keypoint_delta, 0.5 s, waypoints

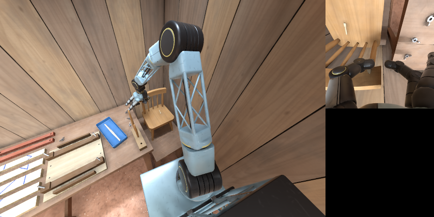R -200 704 723, -12 97 23, -87 0 -49, 24, tips 0 -25 158, 30 124 157, 0 22 160, -30 125 156. Camera 1162, 0 73 68, 100 0 0

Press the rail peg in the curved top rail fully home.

R497499507496501497504501502t500501500i500500500m500500500r500501499
